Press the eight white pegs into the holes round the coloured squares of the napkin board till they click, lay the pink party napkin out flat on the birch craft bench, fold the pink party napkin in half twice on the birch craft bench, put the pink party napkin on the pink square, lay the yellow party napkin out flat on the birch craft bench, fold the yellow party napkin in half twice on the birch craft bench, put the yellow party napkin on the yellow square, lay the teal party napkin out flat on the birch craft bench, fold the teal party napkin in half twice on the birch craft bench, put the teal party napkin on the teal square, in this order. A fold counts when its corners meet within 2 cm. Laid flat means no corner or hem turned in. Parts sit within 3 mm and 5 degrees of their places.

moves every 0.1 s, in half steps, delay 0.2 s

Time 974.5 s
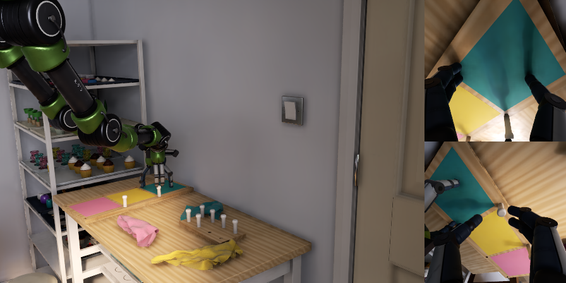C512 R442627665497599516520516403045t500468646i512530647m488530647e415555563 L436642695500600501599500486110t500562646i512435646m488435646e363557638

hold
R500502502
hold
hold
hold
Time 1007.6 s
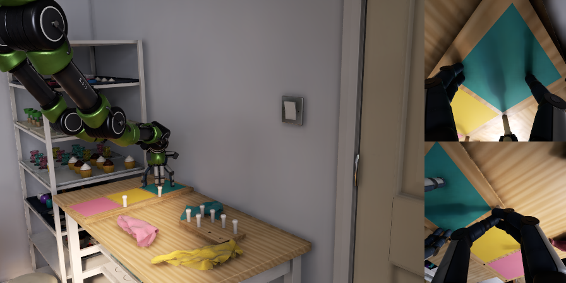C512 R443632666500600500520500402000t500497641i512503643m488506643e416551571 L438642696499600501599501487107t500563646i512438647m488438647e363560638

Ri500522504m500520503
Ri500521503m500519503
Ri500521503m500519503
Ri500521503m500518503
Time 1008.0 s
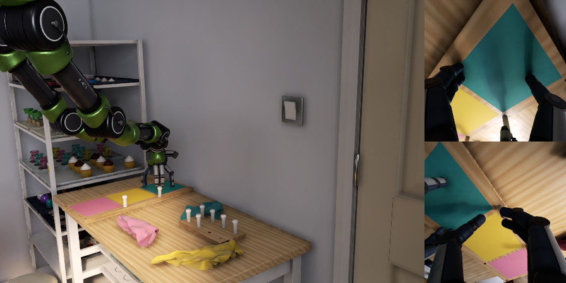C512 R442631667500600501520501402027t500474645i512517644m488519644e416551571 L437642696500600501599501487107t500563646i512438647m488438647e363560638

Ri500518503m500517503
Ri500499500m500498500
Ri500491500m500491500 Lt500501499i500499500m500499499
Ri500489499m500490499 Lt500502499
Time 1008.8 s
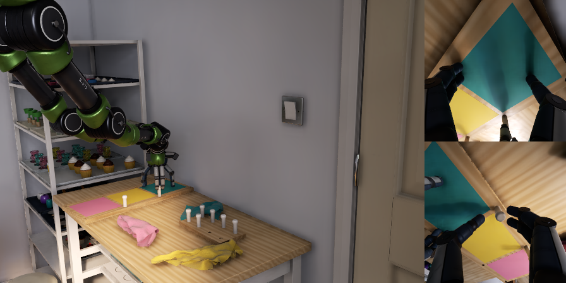C512 R442632666500600500520500402037t500473645i512527646m488527646e416552571 L438642696500600501599501487110t500564645i512437647m488437646e363560638

R501508496
R503514496
R505516497
R505514497
hold
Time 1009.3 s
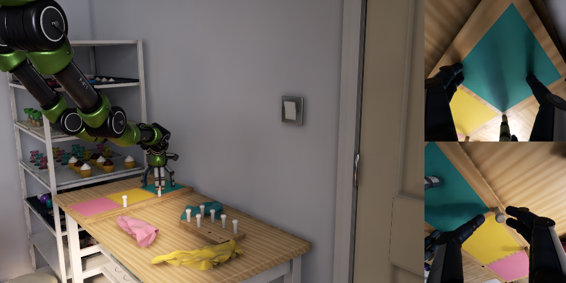C512 R443634666500600500521500402036t500473645i512526646m488526646e416551571 L438642696499600501599501487110t500564645i512437647m488437646e363560638

hold
hold
hold
hold
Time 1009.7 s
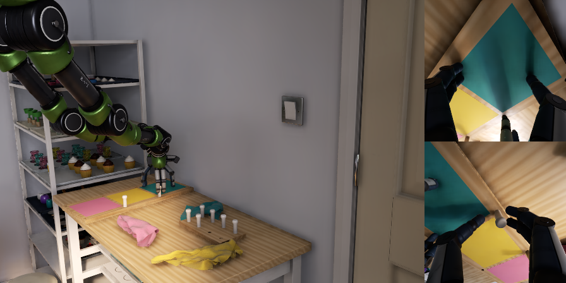C512 R443636666500600500520500402036t500473645i512526646m488526646e417549573 L438642696499600501599501487110t500565645i512437647m488437646e363560638

hold
R499500496
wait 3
Rt500503500i500497500m500497500
Rt500505500i500495500m500496500
Rm500496500
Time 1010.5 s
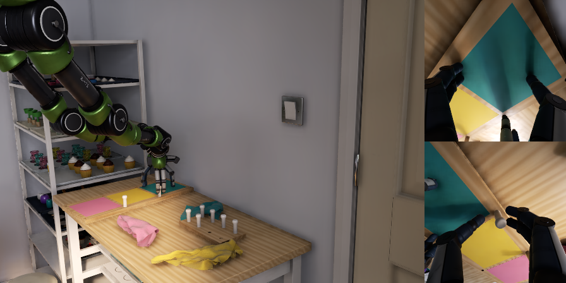C512 R443636666500600500520500402036t500473645i512526646m488526646e417549573 L438642696499600501599501487110t500565645i512437647m488437646e363560638

Rt500505500i500495500m500496500
Rt500505500i500495500m500496500
Rt500505500i500495500m500496500
Rt500505500i500495500m500496500
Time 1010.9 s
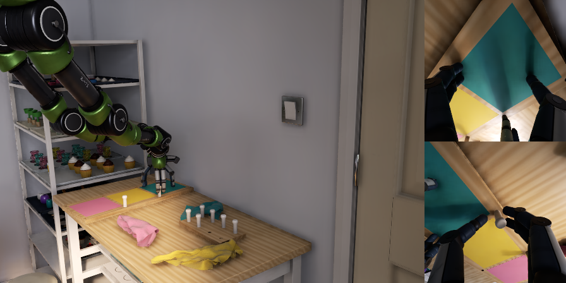C512 R443636666500600500520500402025t500479645i512521646m488522646e417549573 L438642696499600501599501487110t500565645i512437647m488437646e363560638

Rt500505500i500495500m500496500
Rt500505500i500495500m500501500
Rt500505500i500495500
Rt500505500i500495500
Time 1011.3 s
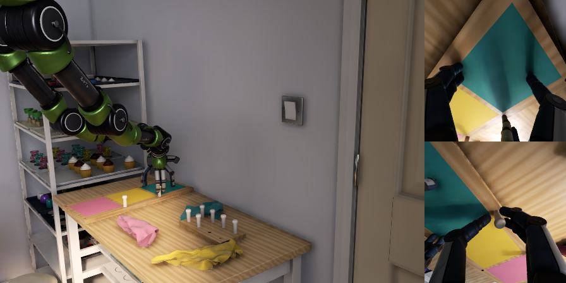C512 R443636665500600500520500402015t500485645i512515647m488518646e417549573 L438642696499600501599501487110t500565645i512437647m488437646e363560638

Rt500505500i500495500
Rt500505500i500495500
Rt500505500i500495500
Rt500501500i500499500
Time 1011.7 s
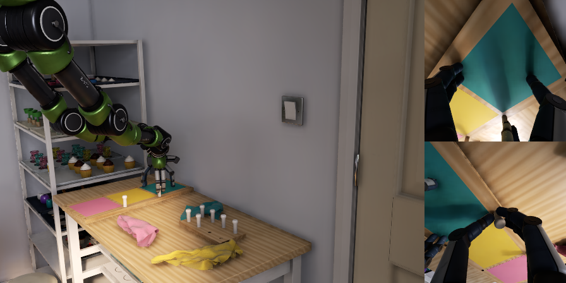C512 R443636666500600500520500402007t500491645i512509647m488520646e417549573 L438642696499600501599501487110t500565645i512437647m488437646e363560638

Rt500505497i500496498m500495499
Rt500514492i500490495m500488496
Rt500521487i500484491m500482493
Rt500517490i500489494m500486495
Rt500518489i500490494m500484494
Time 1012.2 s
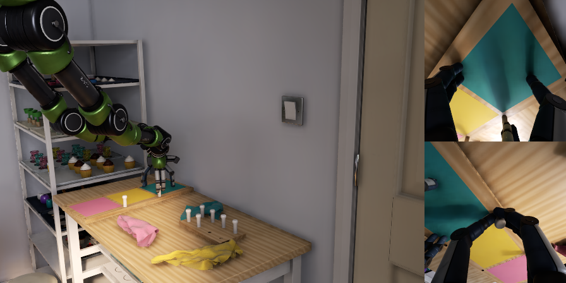C512 R443636666500600500520500402000t500494645i512504645m488518646e417549573 L438642696499600501599501487110t500565645i512437647m488437646e363560638

Rt500520488i500489494m500482493
Rt500521487i500488493m500481492
hold
Rm500480492
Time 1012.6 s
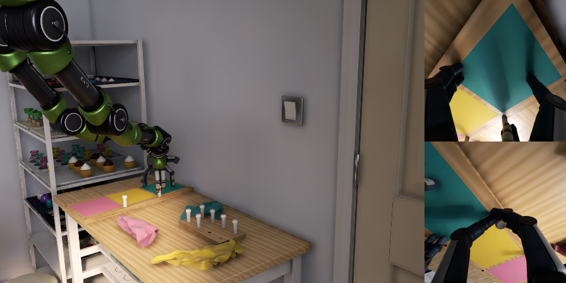C512 R443637666500600500520500402000t500495643i512501643m488518646e417549573 L438642696499600501599501487110t500565645i512437647m488437646e363560638

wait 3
R499492496
R498490498t500520488
R498488498
R500486500
Lt500499500
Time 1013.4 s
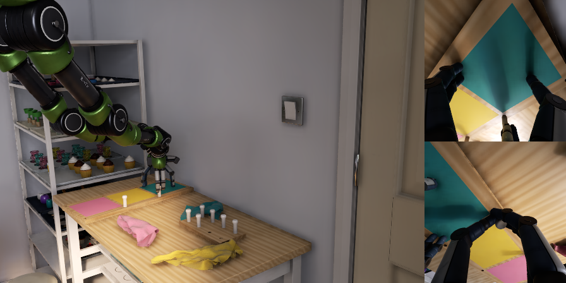C512 R443636666500600500521500402000t500496643i512500643m488518646e417549573 L438642696499600501599501487110t500565645i512437647m488437646e363560638

hold
hold
hold
R501490496 Lt500499501
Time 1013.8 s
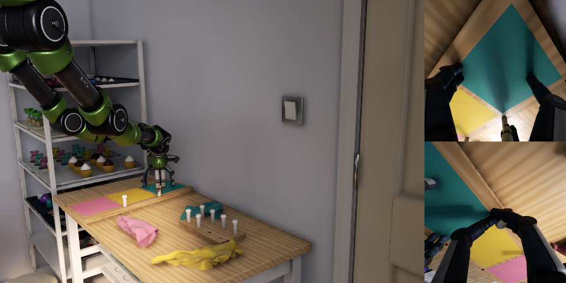C512 R443636666500600500520500402000t500496643i512500643m488518646e417549573 L438642696500600501599500487110t500564645i512437647m488437646e363560638

R499488496
R499486496
hold
R500486498
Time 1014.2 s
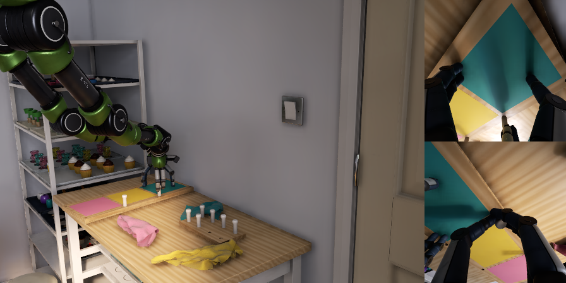C512 R443636666500600500520500402000t500496643i512500643m488518646e417550572 L438642696500600501599500487110t500564645i512437647m488437646e363560638

hold
hold
Rt500520489i500488494m500479491
hold
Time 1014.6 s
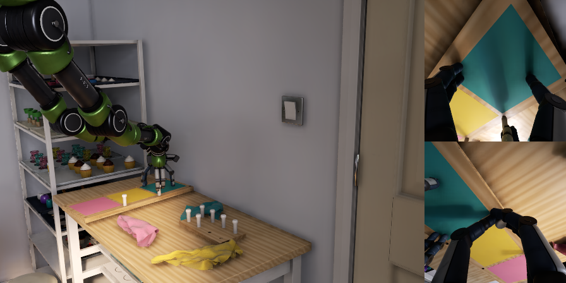C512 R443635666500600500520500402000t500496643i512500643m488518646e417550572 L438641696501600500599500486110t500564646i512437647m488437646e363560638

hold
R499490496
R501486496
hold
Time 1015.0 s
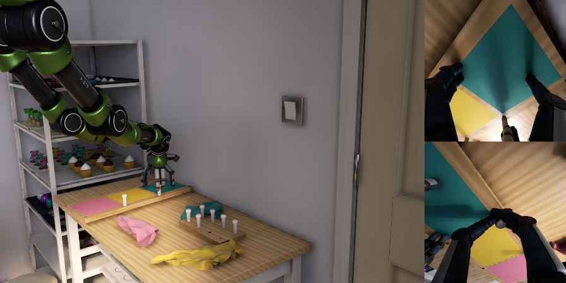C512 R443635666500600500520500402000t500496644i512500643m488518646e417550572 L438641696501600500599499486110t500564646i512437647m488437646e363560638

R500484498i500487493m500478490
Lt500501500
Rt500515492i500491495m500482492
Rt500509496i500496498m500486495
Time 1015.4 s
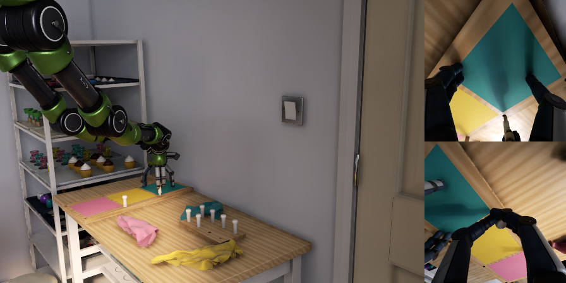C512 R444633666500600500520500402000t500496644i512500643m488518646e417550572 L438642696500600500599500486109t500564646i512437647m488437646e363560638

Rt500506498i500498499m500489496
Lt500500499
Rt500507497
R499496496
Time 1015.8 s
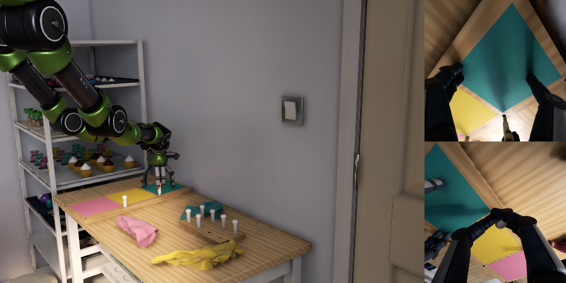C512 R443633666500600500520500402000t500495644i512501644m488518646e417550572 L438642696500600501599500487110t500564646i512437647m488437646e363560638

R499494496t500508496i500496498
R499492496
R499492496
hold
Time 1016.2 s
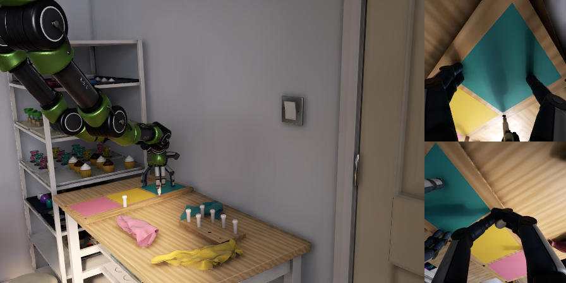C512 R443632666500600500520500402000t500495644i512501644m488518646e417551572 L438642696499600501599501487110t500564645i512437647m488437646e363560638

Rt500509496i500495498m500487495
R500496498t500512495i500493497m500485495
Rt500514493i500491496m500483493
hold
Rt500514493
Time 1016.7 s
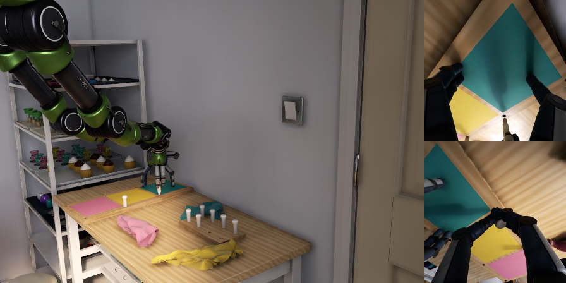C512 R443632666500600500520500402000t500495644i512501644m488518646e416551571 L438642696499600501599501487110t500564645i512437647m488437646e363560638

R499496496
R499494496
R499494496
R499492496
R498492498
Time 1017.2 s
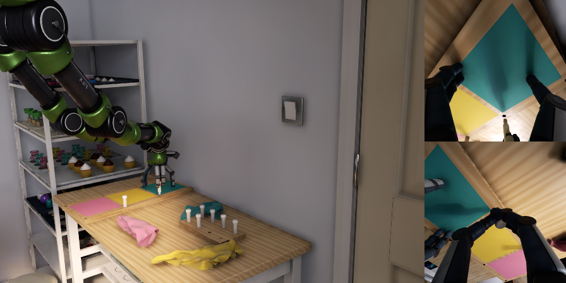C512 R443631666500600500520500402000t500496644i512501644m488517646e416551571 L438642696499600501599501487110t500564645i512437647m488437646e363560638

R498492498
hold
hold
hold
